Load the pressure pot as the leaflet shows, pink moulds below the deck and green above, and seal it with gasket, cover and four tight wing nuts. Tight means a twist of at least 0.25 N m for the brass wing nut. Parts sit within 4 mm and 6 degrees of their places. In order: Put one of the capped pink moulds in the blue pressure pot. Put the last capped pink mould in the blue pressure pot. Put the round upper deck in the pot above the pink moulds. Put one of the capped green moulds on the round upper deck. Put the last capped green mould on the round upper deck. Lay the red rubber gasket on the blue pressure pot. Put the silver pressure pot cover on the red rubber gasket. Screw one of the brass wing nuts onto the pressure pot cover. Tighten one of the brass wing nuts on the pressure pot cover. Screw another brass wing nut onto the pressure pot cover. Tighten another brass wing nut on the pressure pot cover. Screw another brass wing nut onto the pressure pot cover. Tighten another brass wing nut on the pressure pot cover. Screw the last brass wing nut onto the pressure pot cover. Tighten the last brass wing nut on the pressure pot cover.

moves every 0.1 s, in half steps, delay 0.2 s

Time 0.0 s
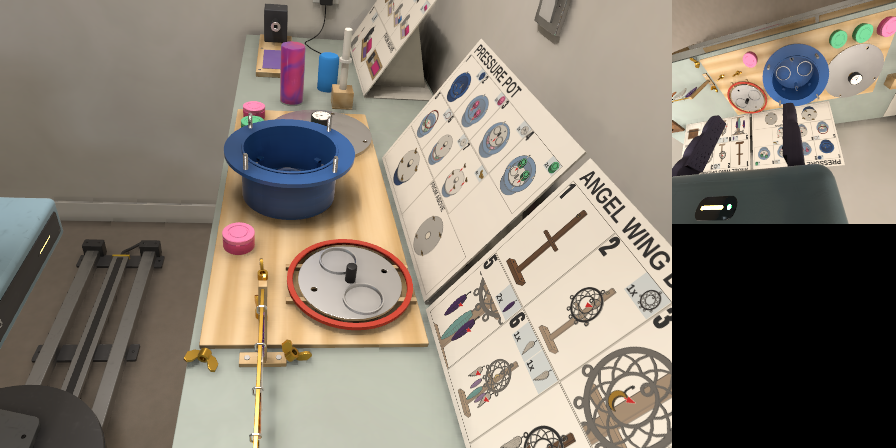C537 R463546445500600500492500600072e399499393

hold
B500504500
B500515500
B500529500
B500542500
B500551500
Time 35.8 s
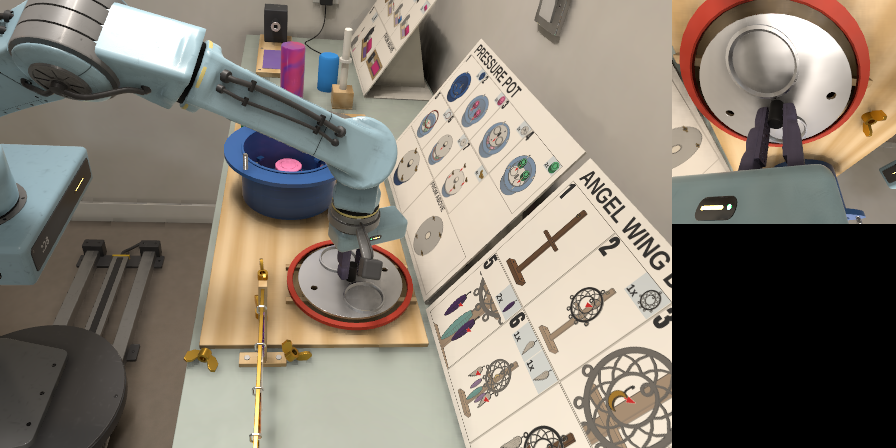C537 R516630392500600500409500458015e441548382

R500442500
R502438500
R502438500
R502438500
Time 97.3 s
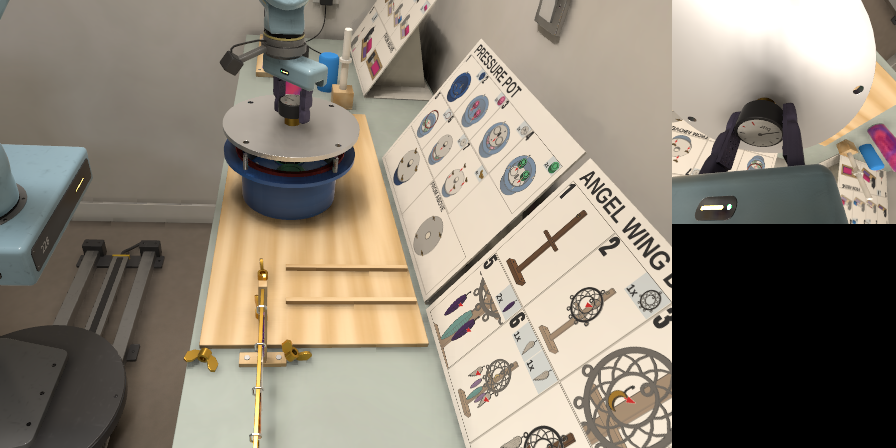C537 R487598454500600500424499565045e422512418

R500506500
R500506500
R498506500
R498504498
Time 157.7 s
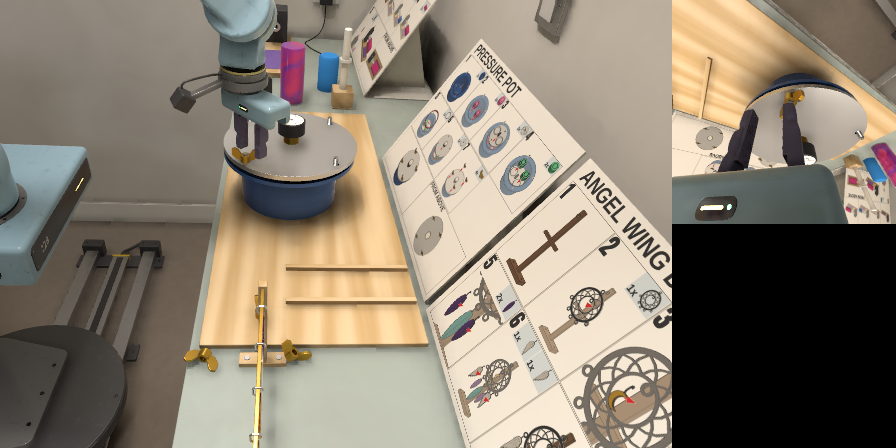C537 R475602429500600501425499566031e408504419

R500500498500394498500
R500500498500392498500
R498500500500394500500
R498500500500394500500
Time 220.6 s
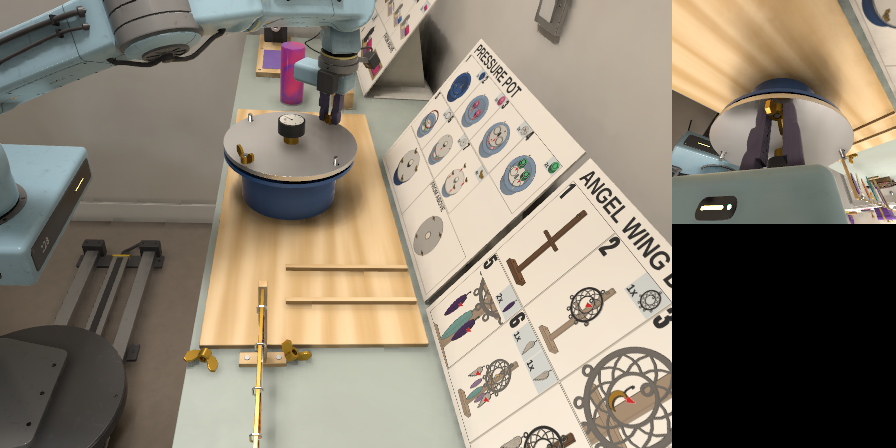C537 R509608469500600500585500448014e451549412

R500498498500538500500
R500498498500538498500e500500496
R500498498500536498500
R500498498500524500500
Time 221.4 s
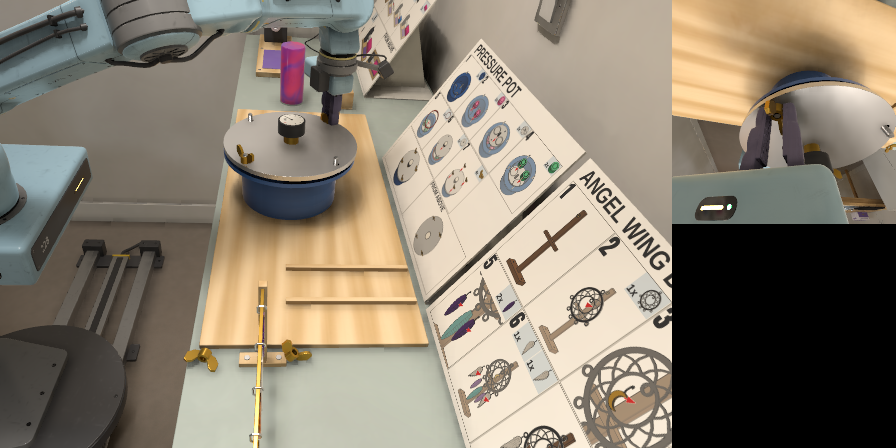C537 R508608469500600500551500414014e451548411

R500500498500510500500e468436555
R500498498500510498500e478464532
R500498498500510498500
R500500498500512500500e487478527
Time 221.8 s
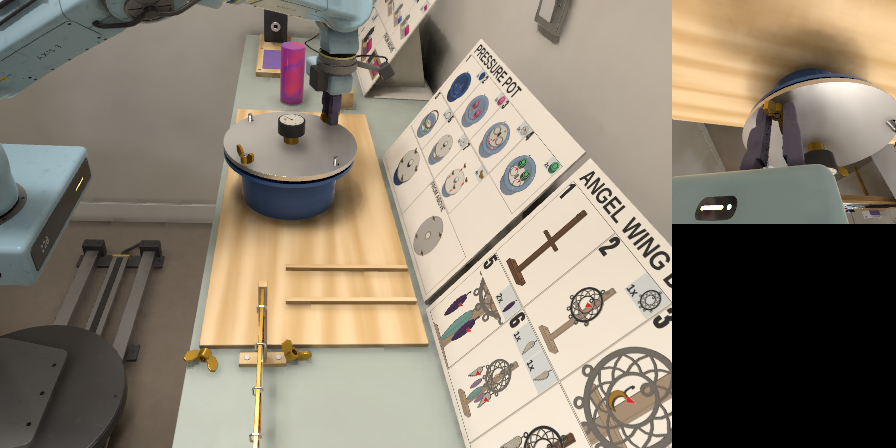C537 R508608468499600500546500411014e446538420

R498500498500516500500e478464552
R498500498498520500500e475464562
R498500498500522500500e477472560
R500500498500520500500e480478552
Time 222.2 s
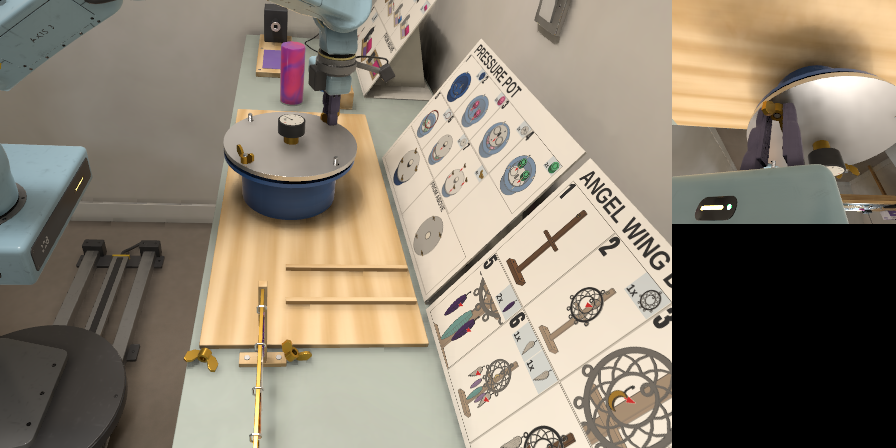C537 R508608468500600500537500407014e443533426

R500498498498518500500e483486544
hold
hold
hold
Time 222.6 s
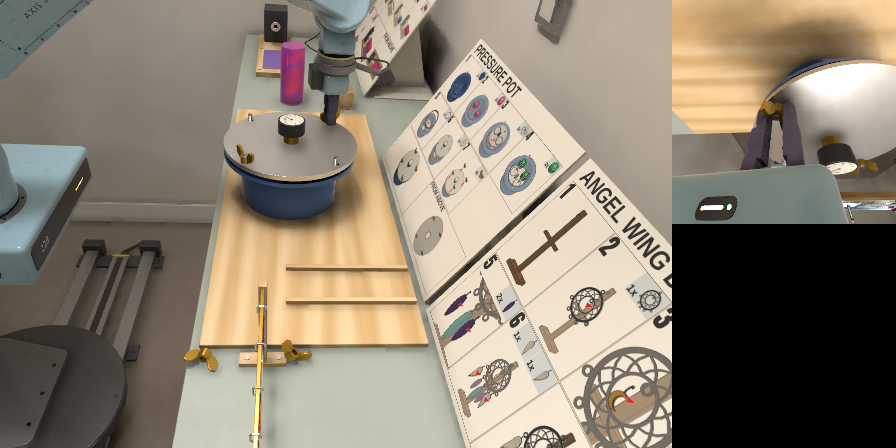C537 R508608468500600500522500403014e438528437

R500498498500500498516
hold
R500498498500500500500
hold
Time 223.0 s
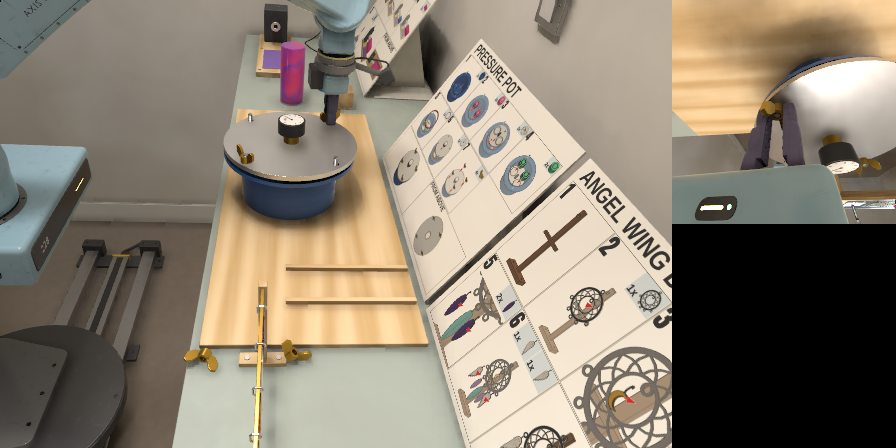C537 R508608468500600500521500402014e438528437

hold
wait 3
R500500502
hold
hold
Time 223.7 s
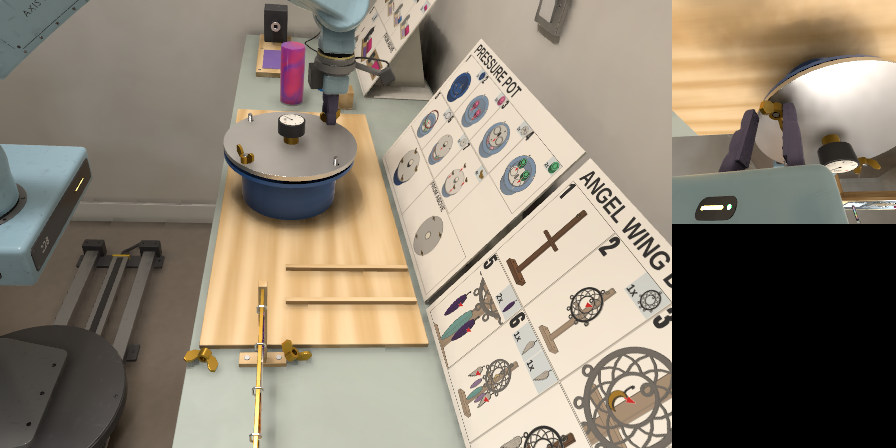C537 R508608468500600500521500402030e438527437

hold
R500498498e497498508
R500494496e495494511
R500482498e490490515
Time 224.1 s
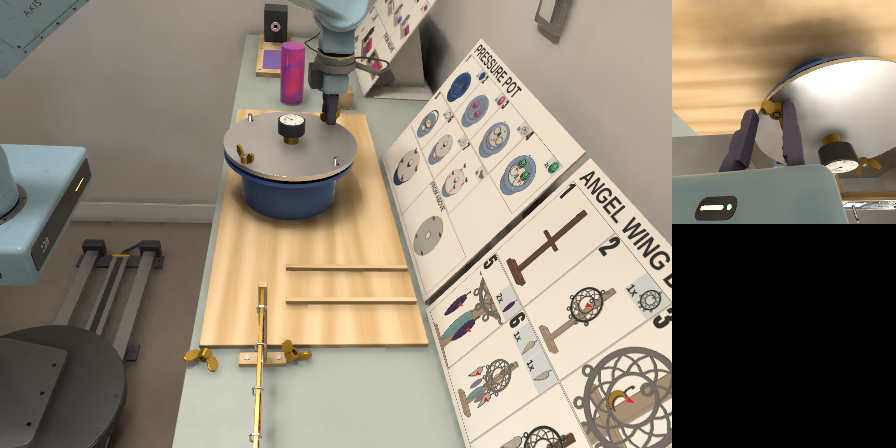C537 R508608468500600500521500402030e438528437

R500472498e488488515
R500472500e488490515
R500478498500494500500e493494509
R500490500500458500500
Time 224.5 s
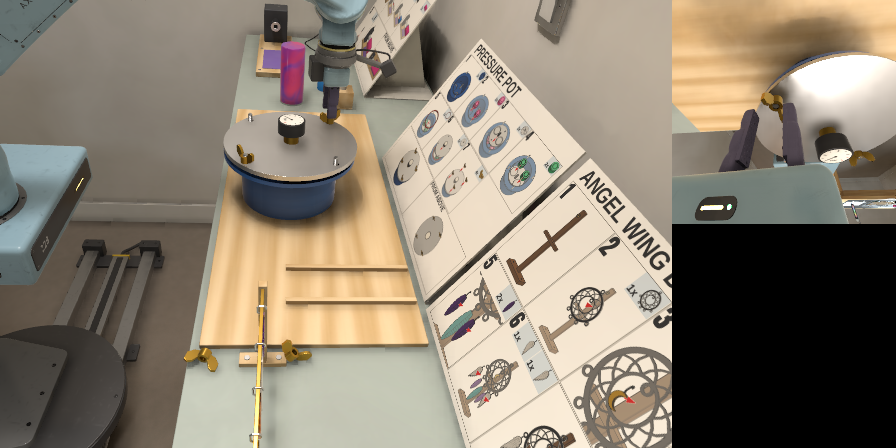C537 R508603468500600500521500402030e436526440

R502496500500418500500
R502500500500400500500
R500502500500396500500
R498502500498396500500e509506473
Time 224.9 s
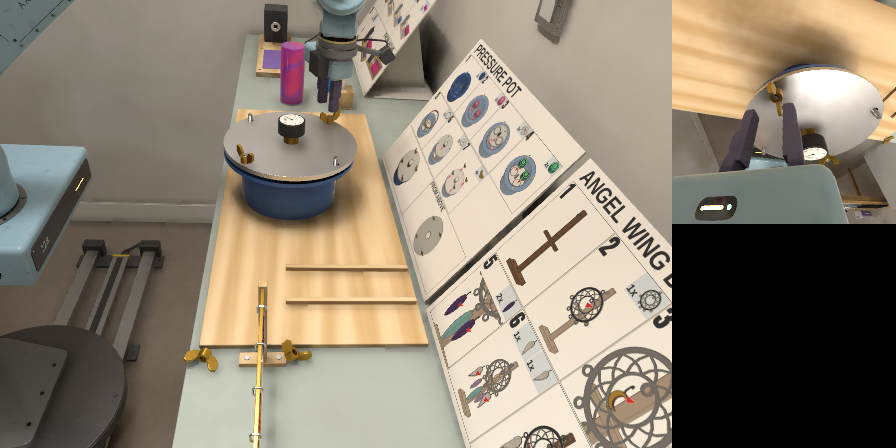C537 R508601468500600500558500419030e435525440

R500500498498396500500
R502500498500396500500
R500498500500398500500
R500500500500398500500
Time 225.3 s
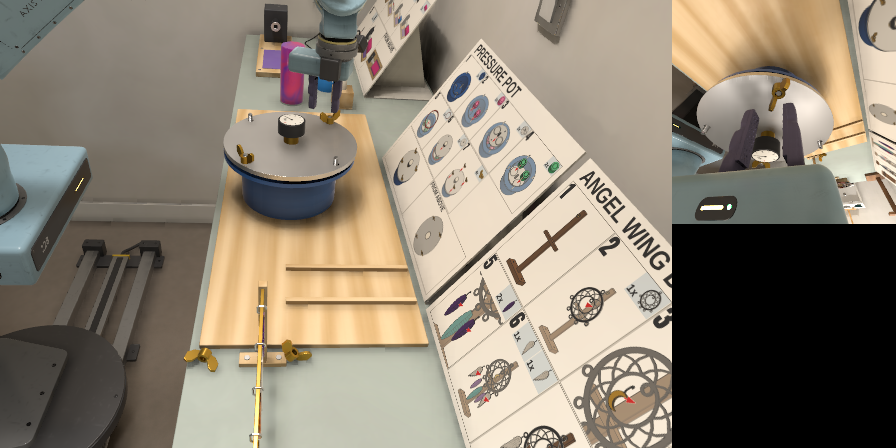C537 R508601467501600500599499485030e437526435

R500502500500396500500
R500502502500396500500e511512477
R500500500500396500500
R502498500500396500500
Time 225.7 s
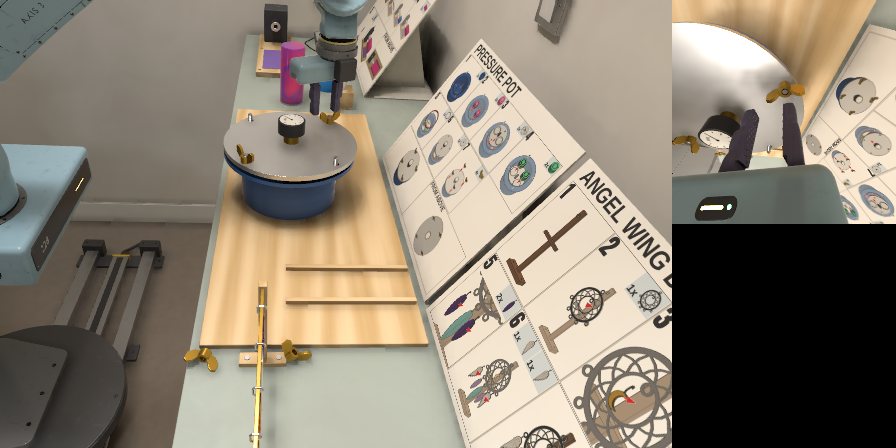C537 R508602467501600500587499550030e438528431

R500500502498396500500
R500500500498396500500e508510481
R500500498500398500500
R500500500500396500500
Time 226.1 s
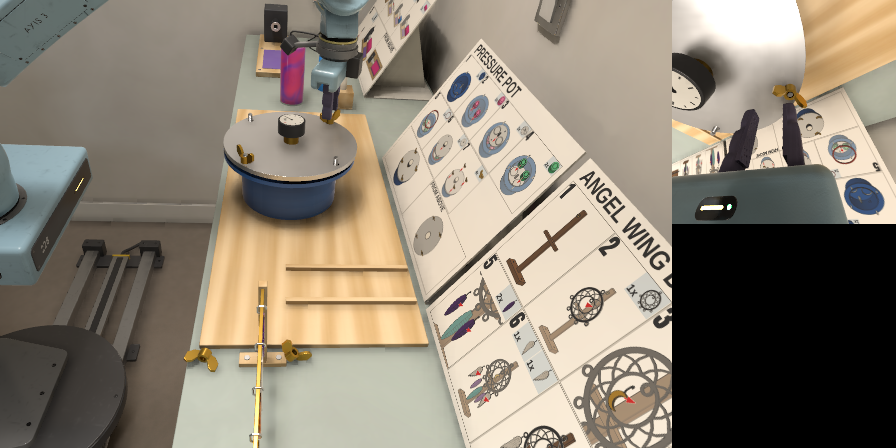C537 R508601468500600500516500599030e440530427

R500502502500396500500
R500500500500398500500
R500500498500396500500e508512481
R500500500500396500500
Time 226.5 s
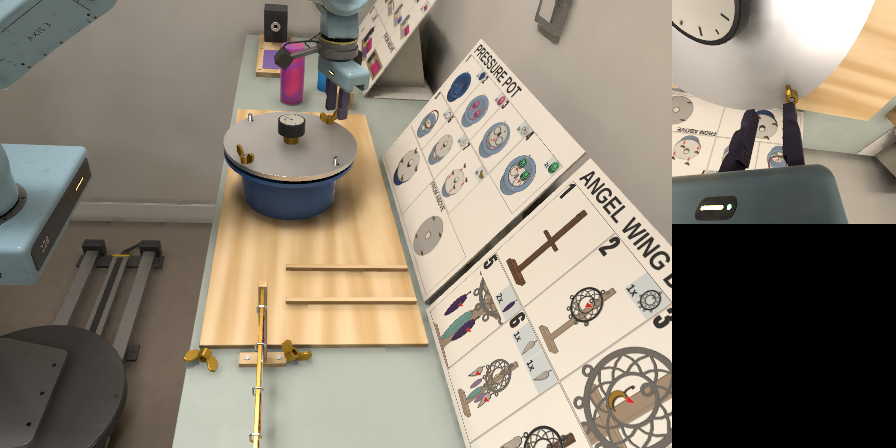C537 R508602468500600500442500581030e442532423

R500502500500396500500
R500500502500400498500
R500500500500400500500e506512487
R500500500500400500500
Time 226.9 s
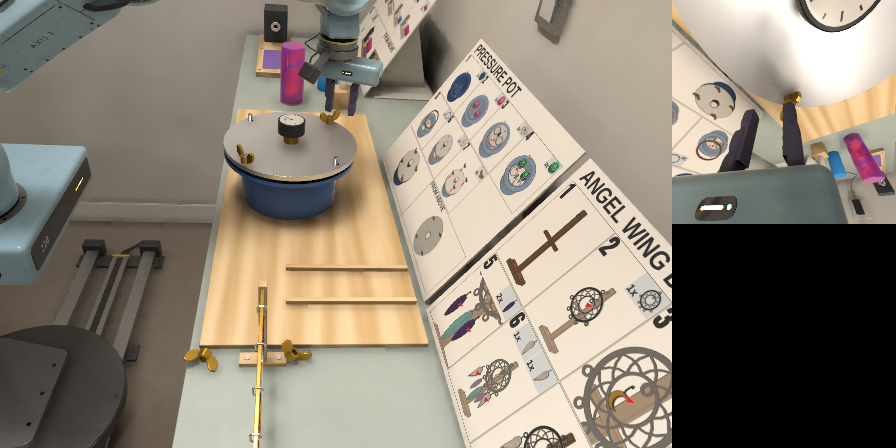C537 R508602468500600500401500517030e444534420

R500500500500402500500
R500498500500402500500
R500500500500400500500e507512489
R500502500500400500500
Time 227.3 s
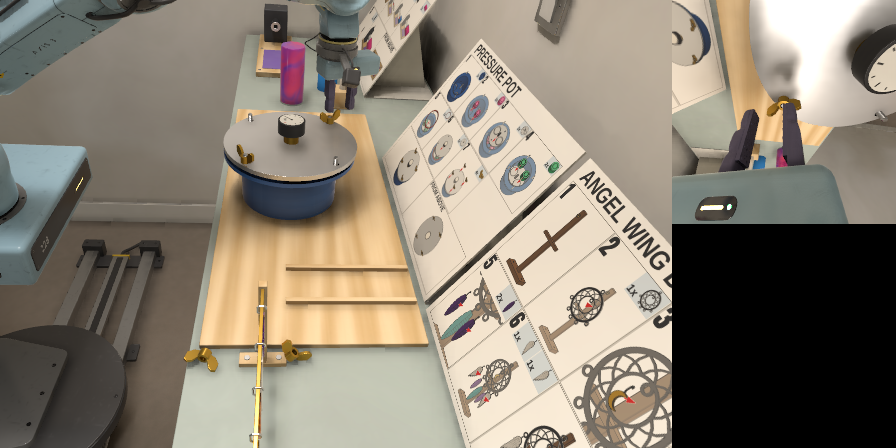C537 R508601468500600500416500446030e445536418

R500502500500402500500
R500500502500404500500e507514489
R500498500500406500500
R500502498500424500500e510520483
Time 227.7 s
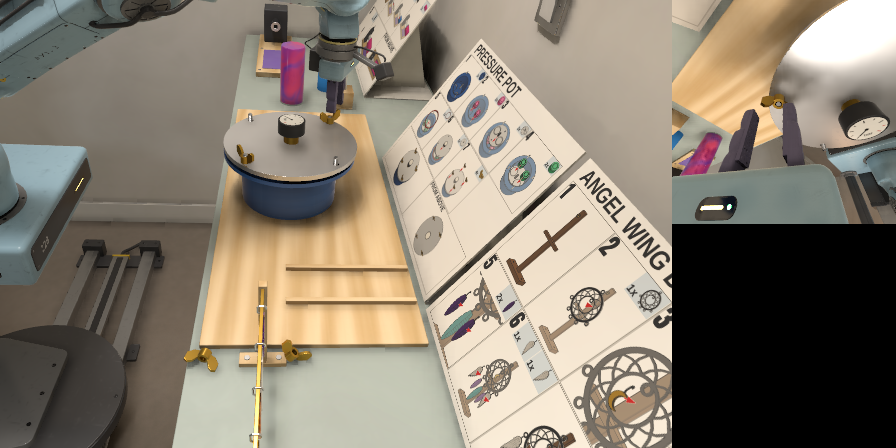C537 R508602468500600500476500403030e446538416

R498506502500460500500
R500514500
R500522502
R500526500
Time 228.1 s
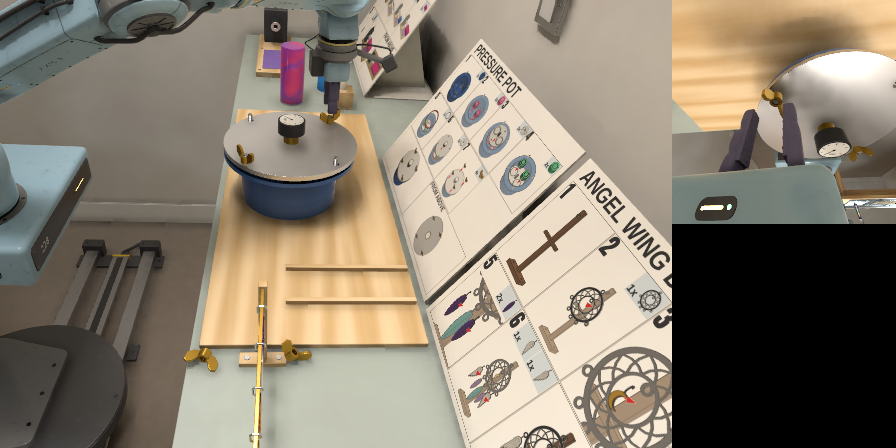C537 R508602468501600500519500402030e448542413

R498522502
R498514504
R500510504
hold
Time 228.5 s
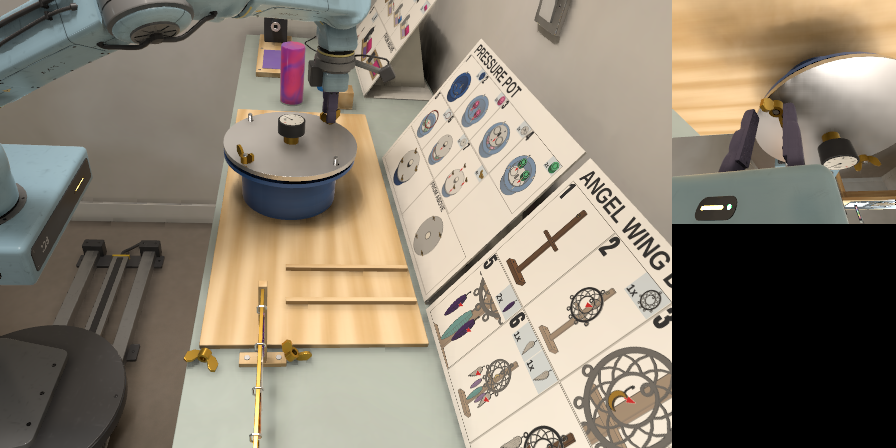C537 R508607468500600500520500402030e449544413

hold
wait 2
R500500502500500502470
hold
hold
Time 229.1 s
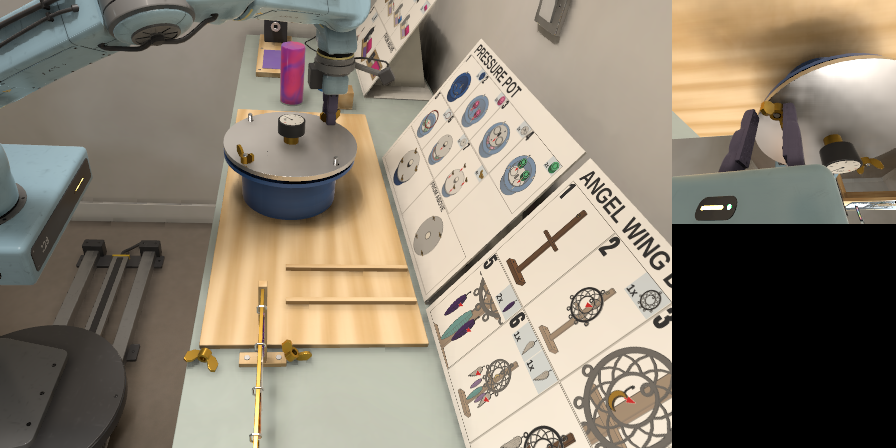C537 R508608468501600500519499402030e449544413

hold
hold
hold
hold
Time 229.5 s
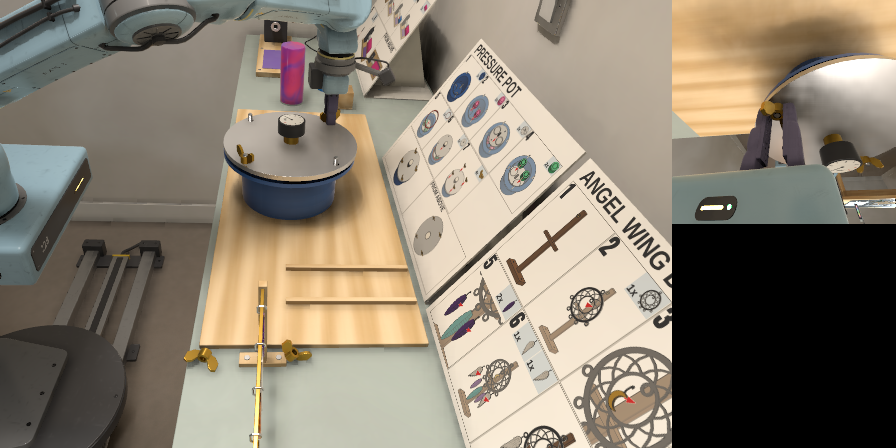C537 R508608468500600499519499402014e449544413

hold
R500500502502508500500
R500500500502518500500e501504494
R498500500500526500500
R498500500500534500500
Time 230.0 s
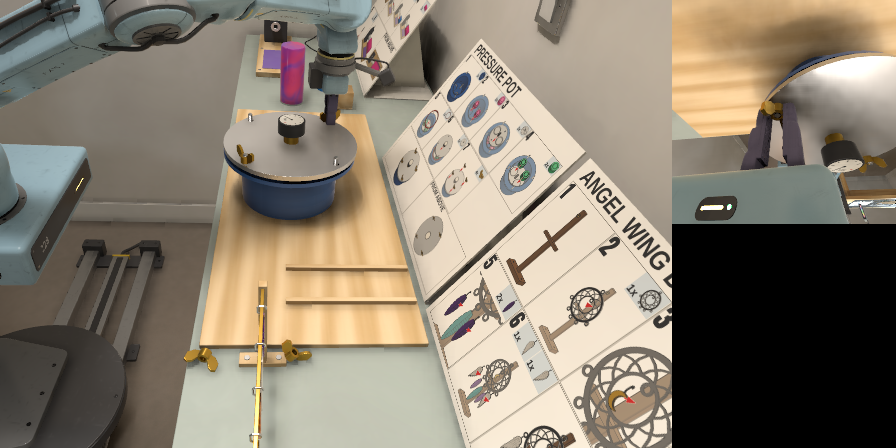C537 R508608468500600500515500401013e449544413

R498500500500538500500
R498500500500538500500
R498500500500538500500e500500496
R498500500500538500500
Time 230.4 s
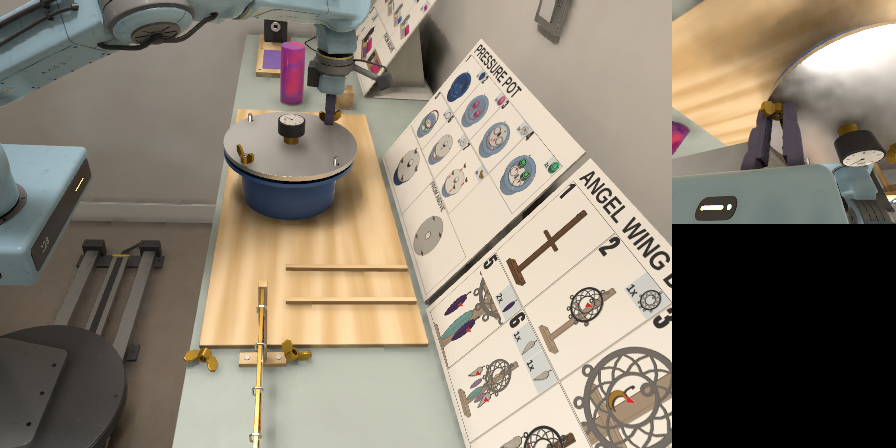C537 R507608468500600500490500401013e449544413

R498500500500540500500
R498500502500540500500
R498500502500538500500
R498500502500538500500
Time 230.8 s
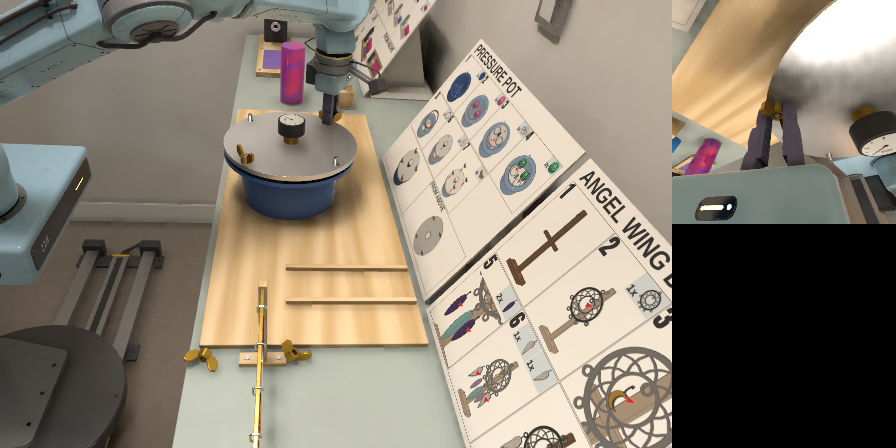C537 R507608469499600500461500408014e449543413

R498500500500538500500
R498500500500538500500e498500498
R498500502500538500500
R498500502500538500500
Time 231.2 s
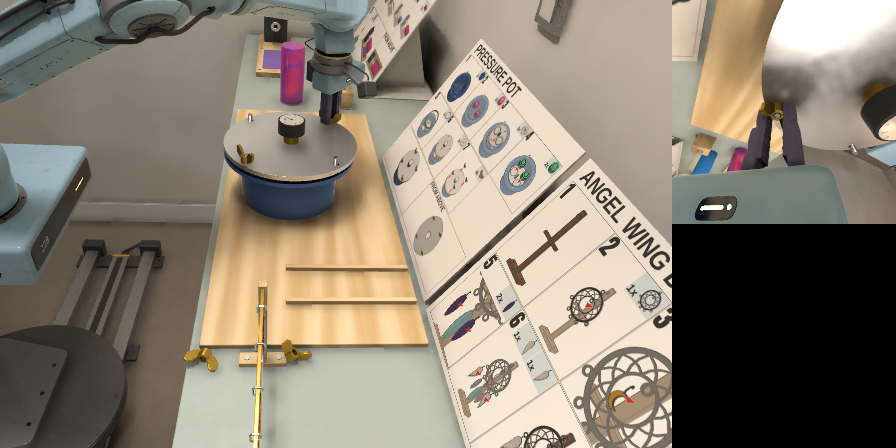C537 R506608469500600500437500423014e448542413

R498500502500538500500
R498500502500538500500
R498500502500538500500e500500500
R498500502500538500500
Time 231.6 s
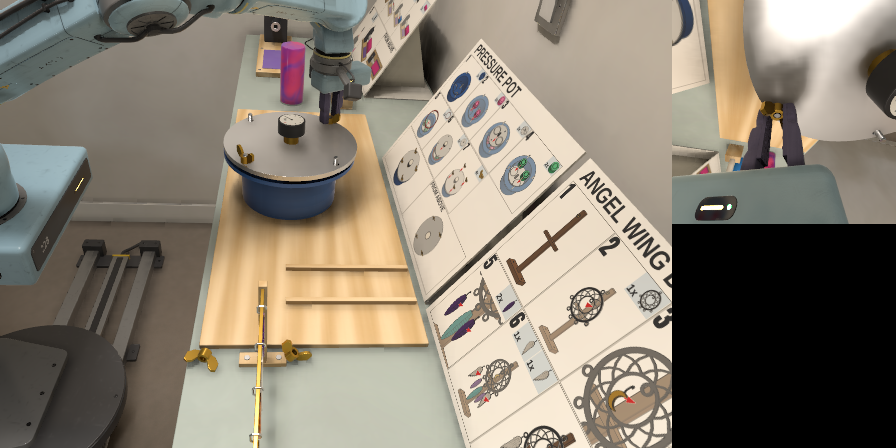C537 R506608469500600500417500444014e448542414

R498500502500538500500
R498500502500538500500
R498500502500538500500
R498500502500538500500
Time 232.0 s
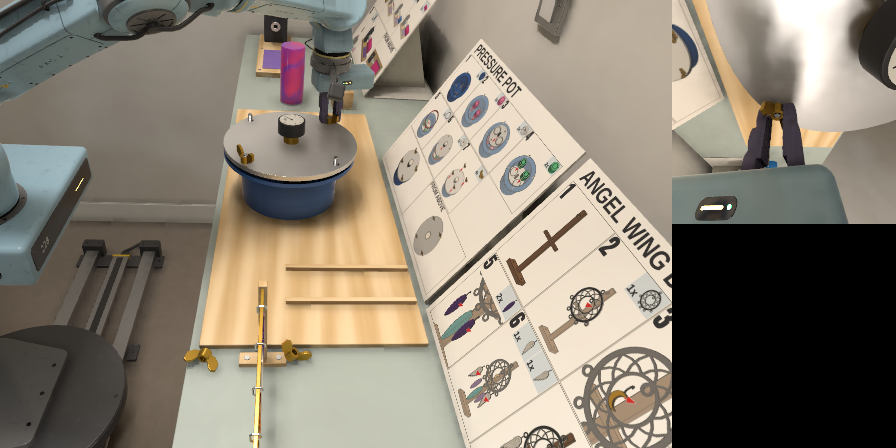C537 R506608470500600500405500470014e448541414

R498500502500538500500
R498500502500538500500e500500500
R498500502500538500500
R498500500500538500500
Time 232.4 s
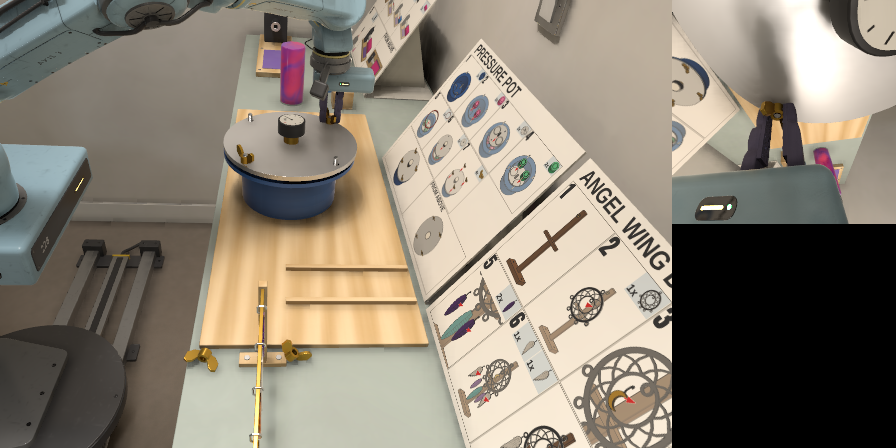C537 R506608470500600501400500498014e447540415

R498500502500538500500
R500500502500538502500
R500500502500538502500
R500500502500538500500
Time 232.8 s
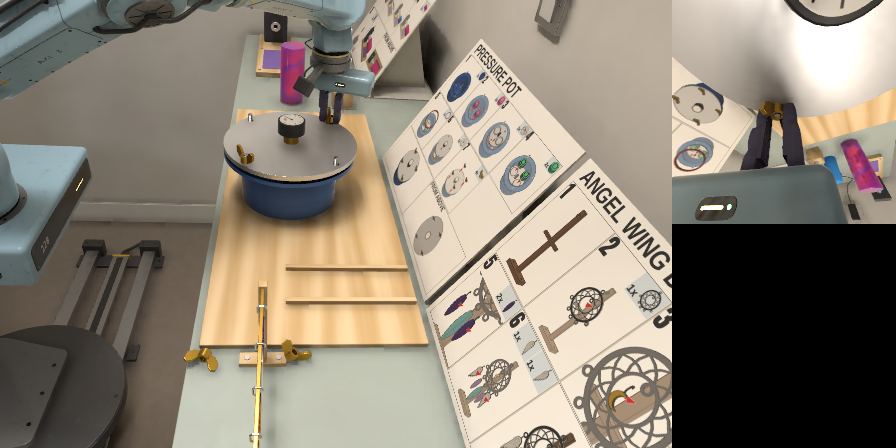C537 R506608471500600501404500527014e447540416

R500500502500538500500e502500502
R500500502500538500500
R500500502500538500500
R500500502500538502500
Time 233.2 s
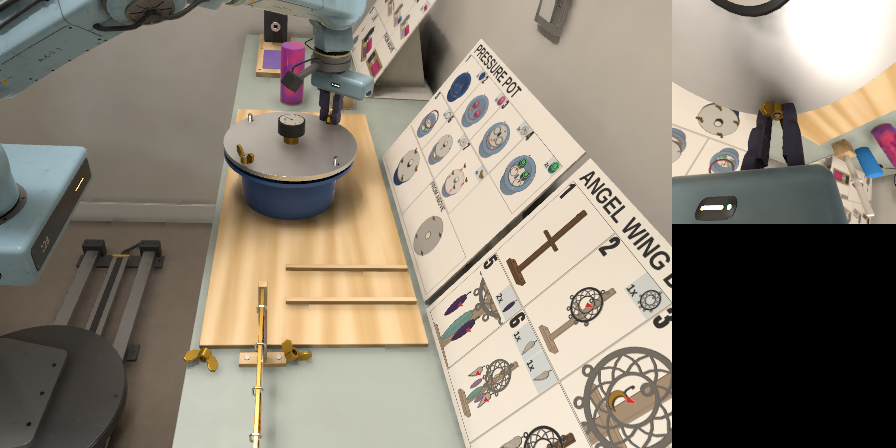C537 R506608471500600501416500554014e447539417

R500500502500538502500
R500500502500538500500
R500500500500538500500e500500502
R500500500500538502500
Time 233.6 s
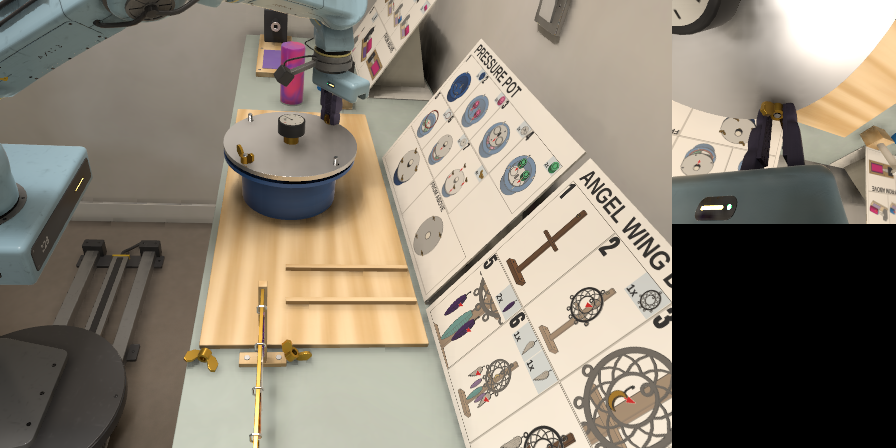C537 R506608471500600501434500576014e447539419

R500500500500538502500
R500500500500538500500
R500500500500538500500
R500498500500538502500
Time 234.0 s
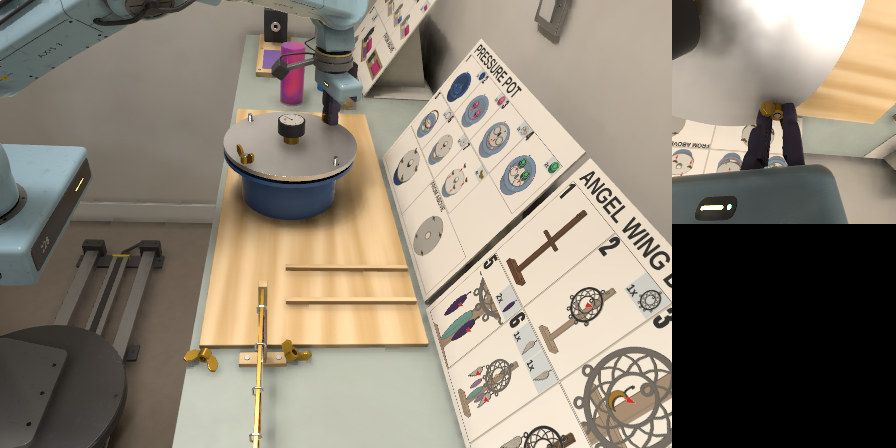C537 R507608472500600501459499591014e446538420

R500498500500532502500
R500500500500522500500e502502500
hold
hold
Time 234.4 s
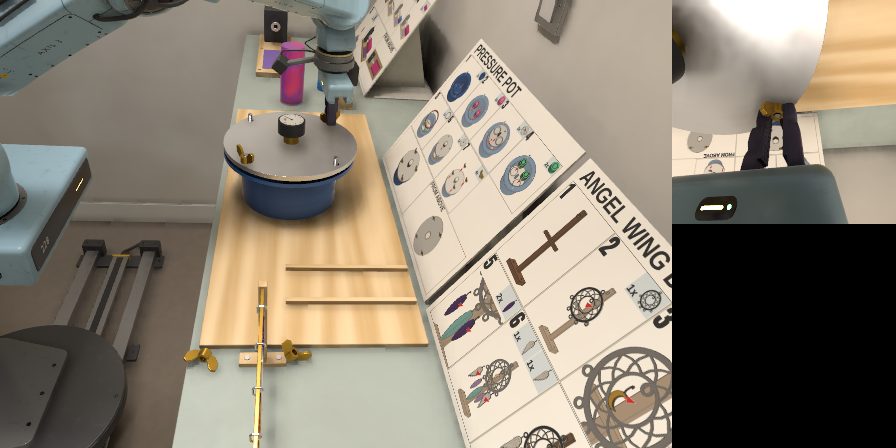C537 R507608472500600501483499599014e446538421

hold
R498500500500508500500
R500500500500518500500
R500500500500528502500
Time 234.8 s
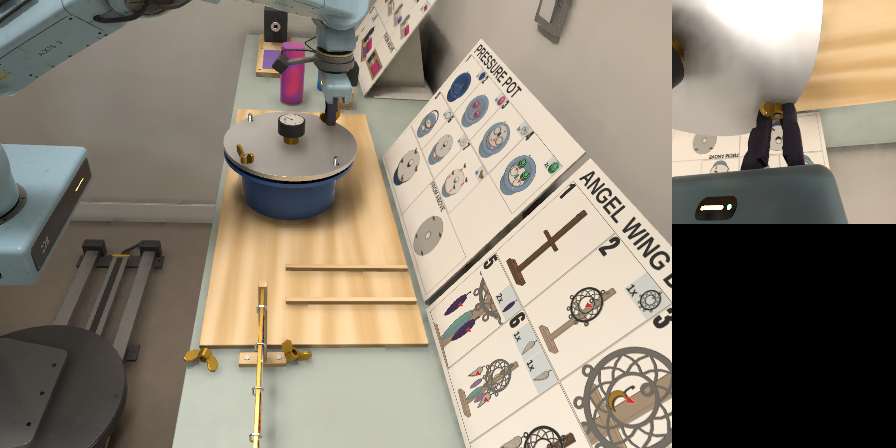C537 R507608472501600501486500599014e446538421

R500500500500534502500
R500498500500538500500
R500498500500538500500
R500498500500538500500e500500500
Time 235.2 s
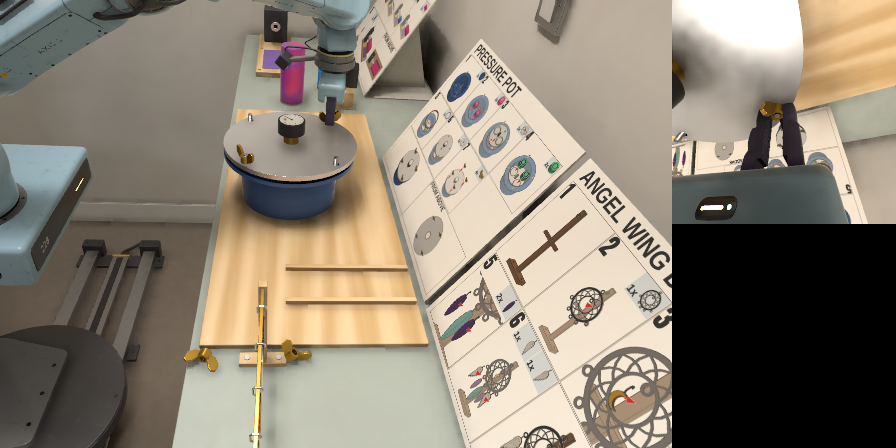C537 R508608472501600500505500600014e446537422

R500498500500538500500
R500498500500538500500
R500498500500538500500
R500498500500540500500
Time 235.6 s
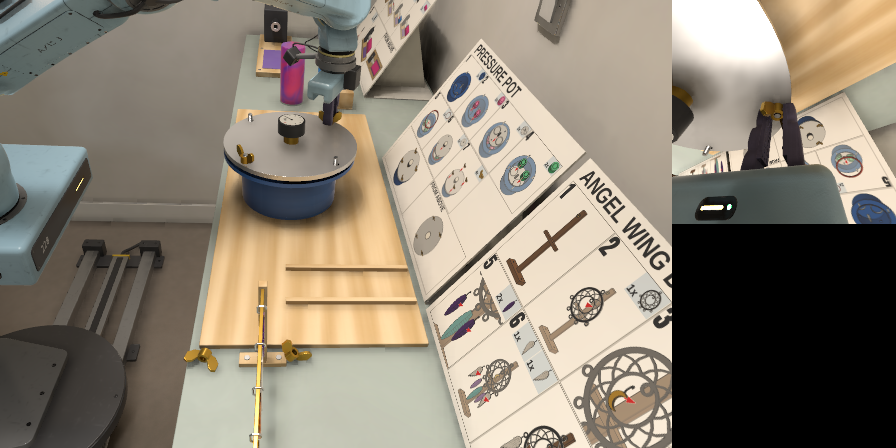C537 R508608472501600500536499593013e446537422

R500498500500538500500
R500498500500538500500
R500498500500538500500
R500498500502538500500
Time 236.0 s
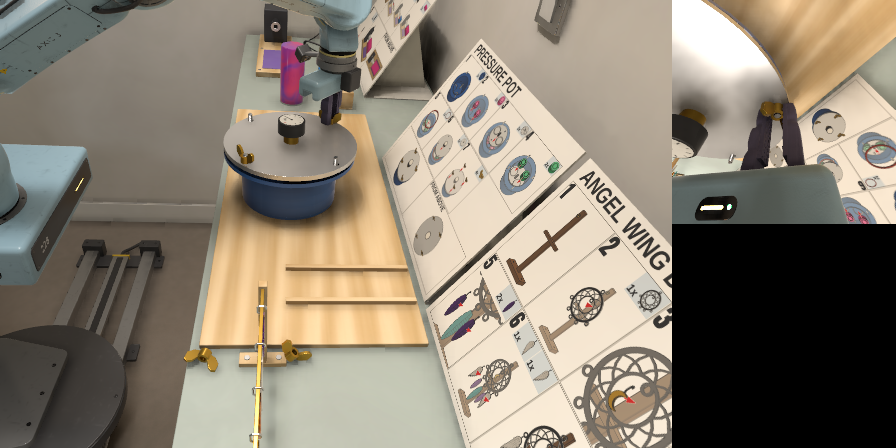C537 R509608471501600500562499579013e445536424

R500500498502538500500e500500500
R500500498500538500500
R500500498500538500500
R500500500500538500500
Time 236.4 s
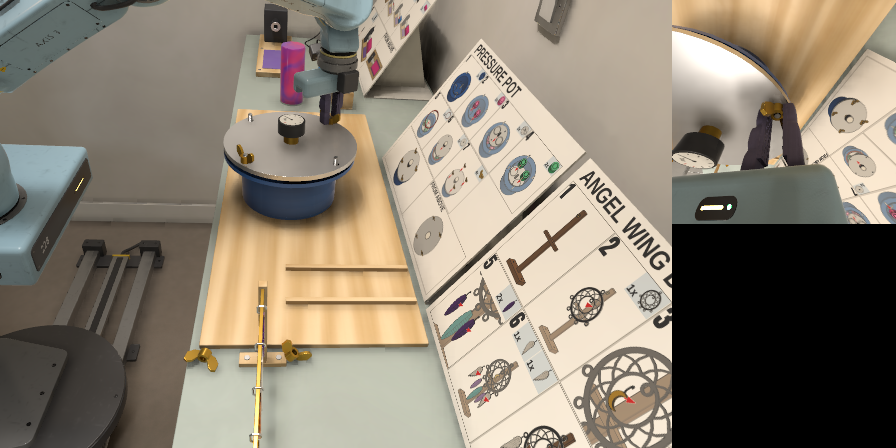C537 R509608471501600500582499558013e445536425

R500498500500538500500
R500500500500538500500e500500500
R500500500500538500500
R500500498502540500500
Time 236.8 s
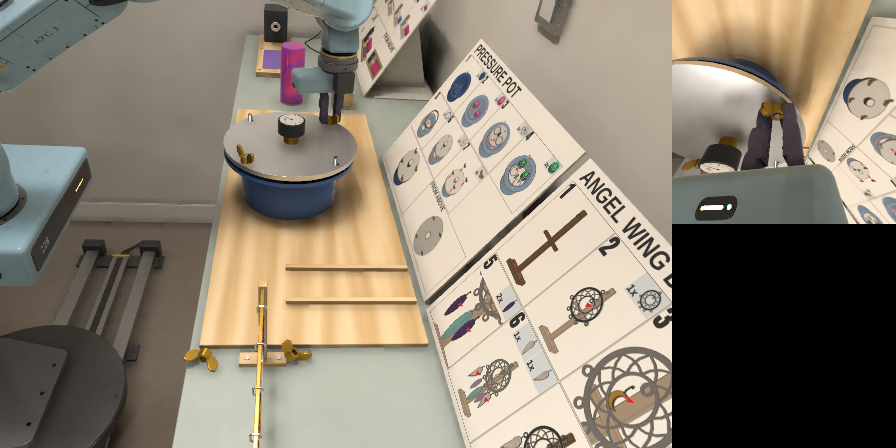C537 R509608470501600500595499532014e444535426

R500500498502538500500
R500498498500538500500
R500498500500538500500
R500498500500538500500
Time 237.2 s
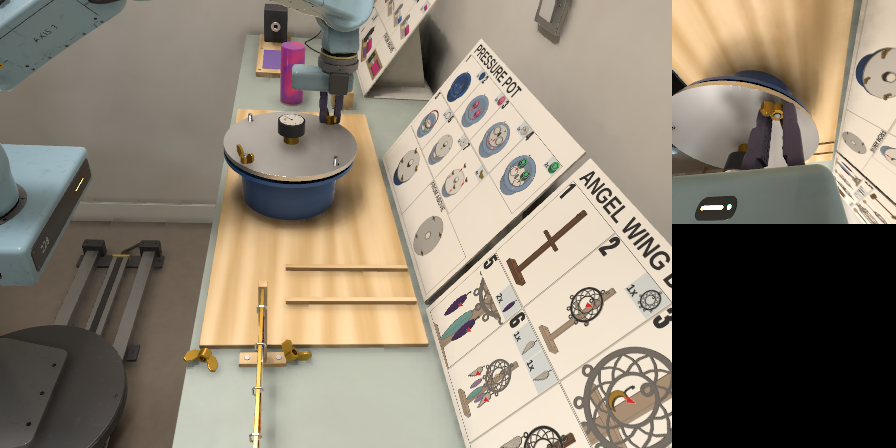C537 R509608470501600500600499503014e444534426

R500498498500538500500
R500498498500538500500
R500498498500538500500
R500498498500538500500e500498500
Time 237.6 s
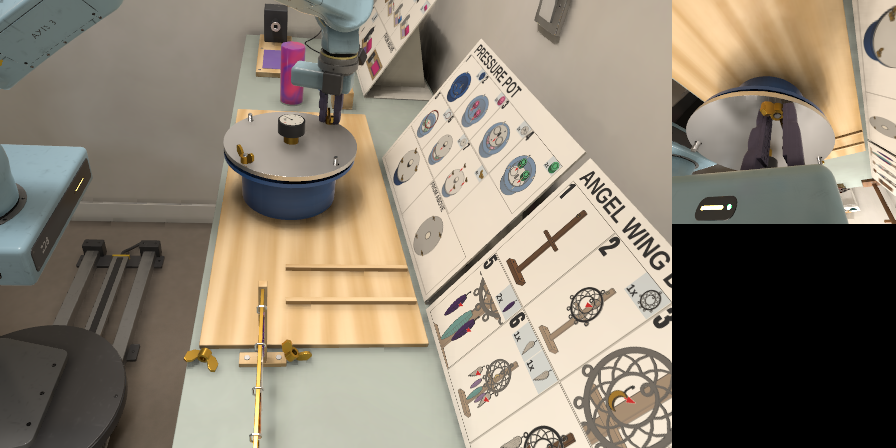C537 R509608469501600500597499475014e443533428

R500498498502538500500
R500498498502538500500
R498500498500538500500
R498500500500538500500
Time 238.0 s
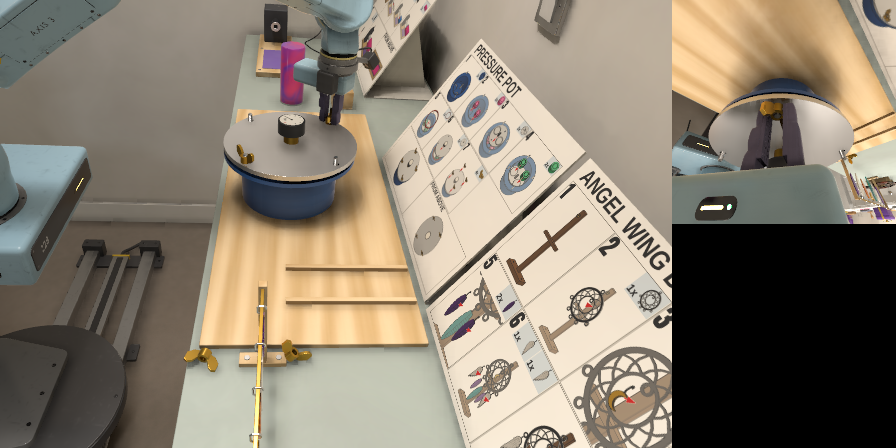C537 R509608469500600500585500448014e442532429

R498498500500538500500
R498500500500538500500
R498500500500538500500
R498500500500538500500
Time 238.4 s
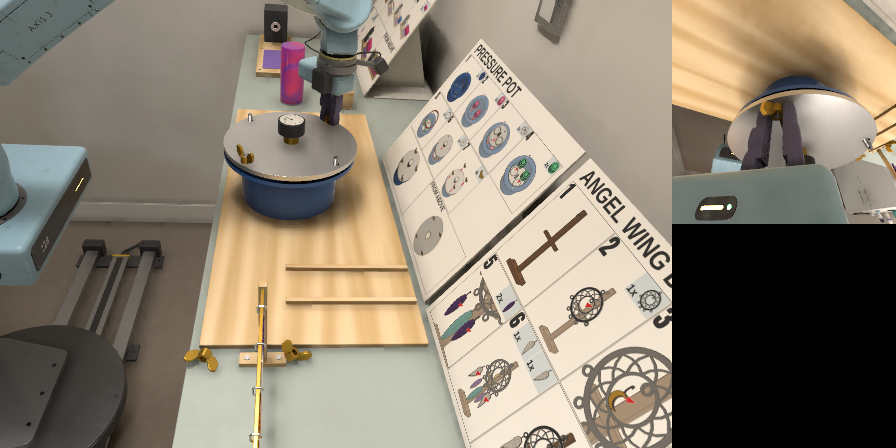C537 R508608469500600500567500426014e441531430

R498498500500538500500e498498502
R498498500500538500500
R498498498500536500500e492492515
R498500500500534500500e488486533
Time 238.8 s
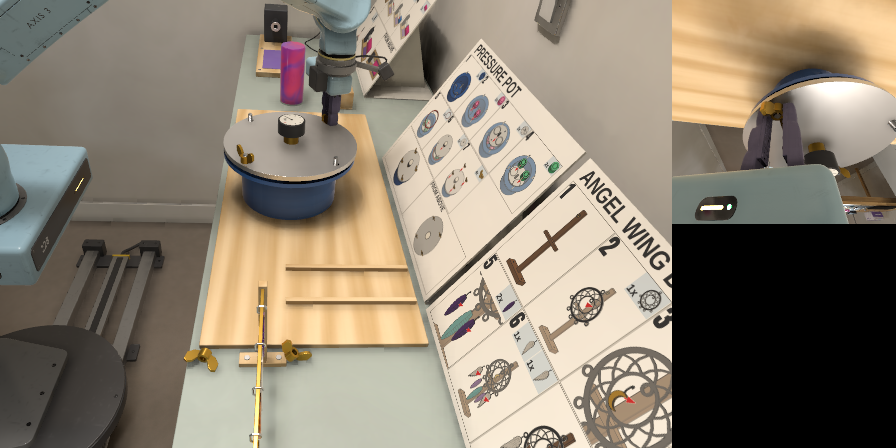C537 R508608469500600500543500410013e440530431

R498500500500532500500e482484552
R498500500500530500500e479486558
R498500500500524500500e482492552
R500498500500516500500
